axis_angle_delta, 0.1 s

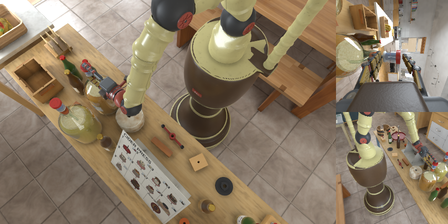R 526 -376 364, 1 -98 -18, 0 -18 98, 68. Base. Camera 669 226 1191, -27 -25 -93, -68 74 0

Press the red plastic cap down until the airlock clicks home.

position: 0.0 -0.1 0.0; rotation: 0.82 -0.06 -0.57 0.1
base: 0.0 0.0 0.0
